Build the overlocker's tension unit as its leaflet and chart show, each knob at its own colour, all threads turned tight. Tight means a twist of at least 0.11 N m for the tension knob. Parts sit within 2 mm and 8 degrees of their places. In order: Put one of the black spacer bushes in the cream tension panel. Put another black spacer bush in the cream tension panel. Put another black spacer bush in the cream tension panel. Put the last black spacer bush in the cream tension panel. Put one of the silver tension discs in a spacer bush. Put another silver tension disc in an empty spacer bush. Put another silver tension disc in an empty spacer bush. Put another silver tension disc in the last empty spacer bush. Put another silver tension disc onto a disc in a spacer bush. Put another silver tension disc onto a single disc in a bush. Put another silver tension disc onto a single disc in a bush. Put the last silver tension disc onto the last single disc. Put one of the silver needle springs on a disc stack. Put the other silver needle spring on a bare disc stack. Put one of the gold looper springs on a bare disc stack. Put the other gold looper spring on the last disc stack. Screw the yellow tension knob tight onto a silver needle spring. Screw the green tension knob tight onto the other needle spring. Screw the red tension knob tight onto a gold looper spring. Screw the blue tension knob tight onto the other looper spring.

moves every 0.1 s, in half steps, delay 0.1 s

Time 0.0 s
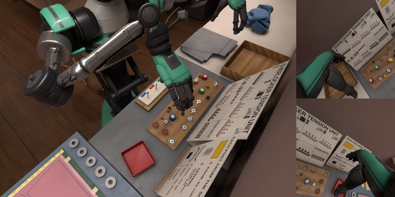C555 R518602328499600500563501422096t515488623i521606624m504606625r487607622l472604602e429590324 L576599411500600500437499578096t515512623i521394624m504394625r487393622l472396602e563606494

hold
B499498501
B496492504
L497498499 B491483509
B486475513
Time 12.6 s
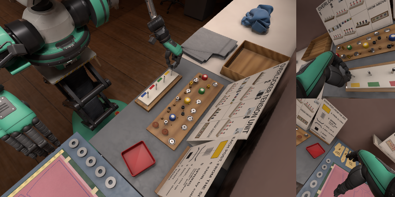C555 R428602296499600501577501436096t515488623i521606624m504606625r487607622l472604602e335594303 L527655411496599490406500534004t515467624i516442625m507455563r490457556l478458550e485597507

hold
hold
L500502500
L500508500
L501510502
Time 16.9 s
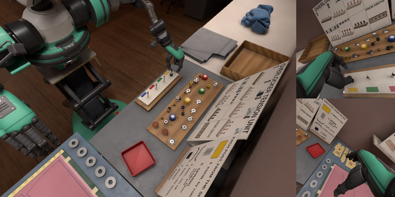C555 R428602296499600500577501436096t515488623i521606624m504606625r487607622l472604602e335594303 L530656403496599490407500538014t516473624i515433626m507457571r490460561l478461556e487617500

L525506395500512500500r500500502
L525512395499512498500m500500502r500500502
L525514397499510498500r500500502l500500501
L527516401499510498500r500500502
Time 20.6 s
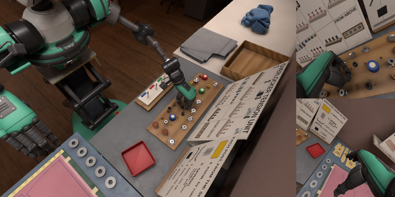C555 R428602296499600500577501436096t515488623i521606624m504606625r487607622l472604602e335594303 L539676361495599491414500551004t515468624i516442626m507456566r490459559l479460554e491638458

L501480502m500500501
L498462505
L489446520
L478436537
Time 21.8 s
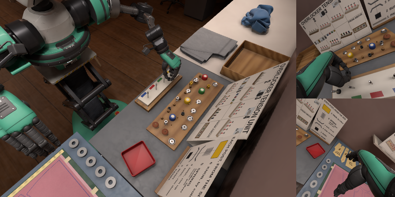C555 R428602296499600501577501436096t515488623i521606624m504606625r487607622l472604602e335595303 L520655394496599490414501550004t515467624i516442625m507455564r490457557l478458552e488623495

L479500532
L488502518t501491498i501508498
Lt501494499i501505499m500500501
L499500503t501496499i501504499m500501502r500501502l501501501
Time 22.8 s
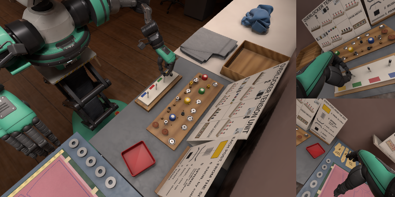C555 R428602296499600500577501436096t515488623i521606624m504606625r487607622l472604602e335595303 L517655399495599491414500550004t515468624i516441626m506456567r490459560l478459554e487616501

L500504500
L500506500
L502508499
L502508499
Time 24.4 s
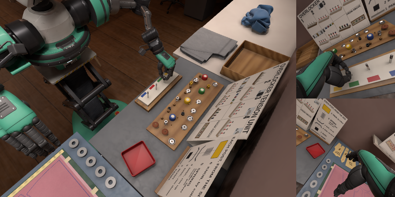C555 R428602296499600500577501436096t515488623i521606624m504606625r487607622l472604602e335595303 L517664399495599491414500550004t515468624i516441626m506456567r490459560l478459554e486619501

L500512500
L500512500
L500510500
L500510500
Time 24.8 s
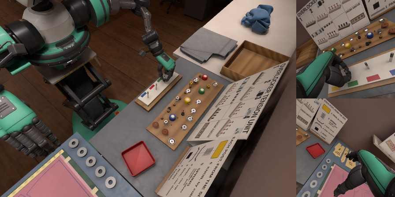C555 R428602296499600500577501436096t515488623i521606624m504606625r487607622l472604602e335595303 L517666399495599491414500550004t515468624i516441626m506456567r490459560l478459554e485620501

L500510500
L500512500
L500510500
L500508500
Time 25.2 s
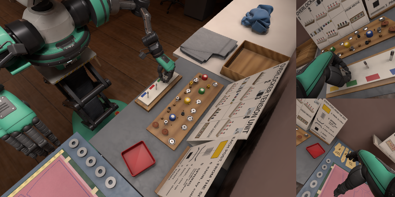C555 R428602296499600500577501436096t515488623i521606624m504606625r487607622l472604602e335595303 L517669399495599491414500550004t515468624i516441626m506456567r490459560l478459554e485621501

hold
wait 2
L500500500t501497499i500503499m500500501
L500502500t500499500i500501500m500500501
Lt500501500i500499500m500500499
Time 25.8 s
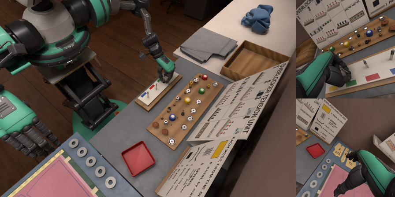C555 R428602296499600500577501436096t515488623i521606624m504606625r487607622l472604602e335595303 L517669399495599491414500550004t515468624i516441626m506456567r490459560l478459554e485621501

L500498500t500502500i500498500m500500499
L500496500t500502500i500498500
L500490500t500503500i500497500
L498474501t500505500i499492500m500500502r500500502l500500501
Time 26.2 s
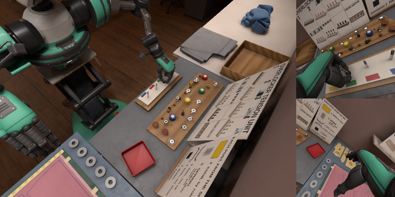C555 R428602296499600500577501436096t515488623i521606624m504606625r487607622l472604602e335595303 L517669399494599491414500550007t515470624i516439626m506456566r490459560l478459554e485621501

L499454498t500503500i499493500m500500505r500502503l501502503
L503440481i499496500m500500505r500501505
L508438460500498500500m500500505r500501503l501501503
L511462431500494500500m500500502r500500502l500500502
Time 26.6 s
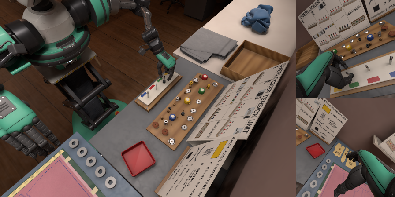C555 R428602296499600500577501436096t515488623i521606624m504606625r487607622l472604602e335594303 L518659396495599491413500550014t515474624i515432626m506456571r490460564l479461557e488623495

L515492408500492500500m500500502r500500502
L515510397500494500500l500500501
L515516399500494500500
L512516413499494498500m500500501
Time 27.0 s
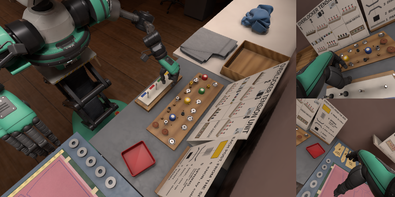C555 R428602296499600500577501436096t515488623i521606624m504606625r487607622l472604602e335595303 L521657376494599491411499546014t515474624i515432626m506457573r490460566l479461559e492636471

L509514432499494498500
L505512455
L505508474
L503502490
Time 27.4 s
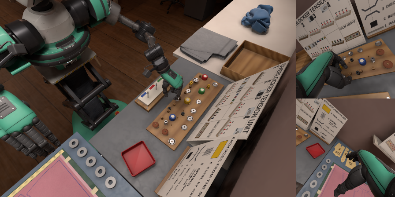C555 R428602296499600500577501436096t515488623i521606624m504606625r487607622l472604602e335595303 L522660363495599491410499543014t515474624i515432626m506457574r490460566l479461559e492638459

L501500497
hold
hold
L497528493
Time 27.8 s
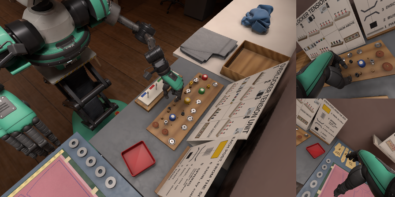C555 R428602296499600500577501436096t515488623i521606624m504606625r487607622l472604602e335595303 L523660362495599490410500543014t515474624i515432626m506457574r490460566l479461559e492638459

L495554487e491512499
L495566487e489514500
L496562491
L496544495
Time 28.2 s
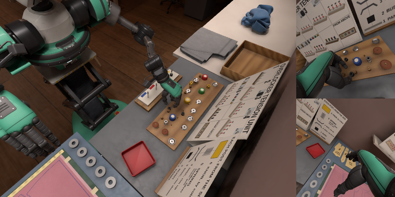C555 R428602296499600500577501436096t515488623i521606624m504606625r487607622l472604602e335594303 L522673360495599491410500543014t515474624i515432626m506457574r490460566l479461559e490641459

L499524498
hold
L500502500
hold
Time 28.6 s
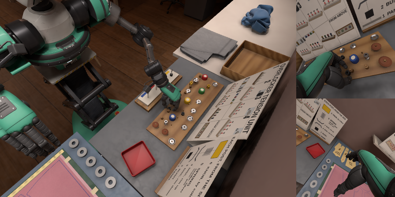C555 R428602296499600500577501436096t515488623i521606624m504606625r487607622l472604602e335594303 L522676360495599490410500543014t515474624i515433626m506457574r490460566l479461559e489642459

Lt500495500i500507500
hold
Lt500495500i501507499
Lt500496500i501507500
Lt500496500i501506500
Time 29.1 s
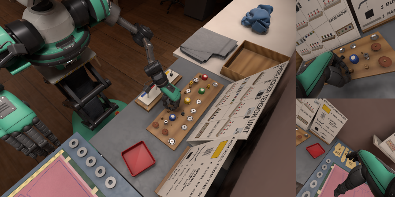C555 R428602296499600500577501436096t515488623i521606624m504606625r487607622l472604602e335594303 L522676360495599490410500543005t515469625i516441626m506457574r490460566l479461559e489642459

Lt500498499i500502499
Lt501494498i501505497m500500498r500500498l500500499
Lt501489497i501509496m500500497r500500497l501500497
Lt501490497m500500497r500500497
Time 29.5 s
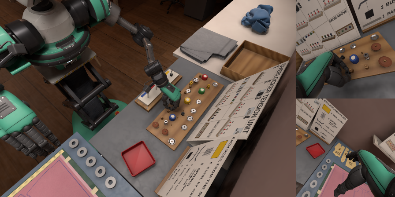C555 R428602296499600500577501436096t515488623i521606624m504606625r487607622l472604602e335594303 L522676360495599490410500543004t515468624i516442625m506457573r490460564l479461558e489642459

Li501509497m500500497r500500497l501499497
Lm500500497r500500497
Lt500494498i501507498m500500497r500500497l500500498
Lt500497499i501504499m500500497r500500497l500500498
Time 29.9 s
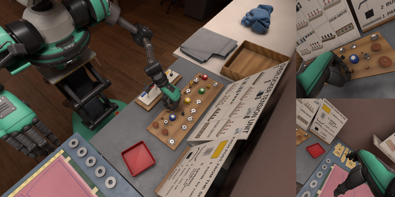C555 R428602296499600500577501436096t515488623i521606624m504606625r487607622l472604602e335594303 L522676360495599490410500543003t516467624i516442625m506456569r490460561l479460555e489642459

Lm500500497r500499498l500499499
Lm500500499
L498490501r499499500
L498472501
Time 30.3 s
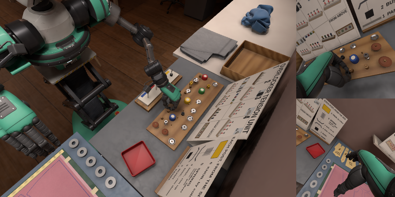C555 R428602296499600501577501436096t515488623i521606624m504606625r487607622l472604602e335594303 L521675360495599490410500543004t515468624i516441625m506456567r490459559l479459554e489642459

L495452509
L487436522
L475434540t500495499r500499501
L466440559i500505499r500499500
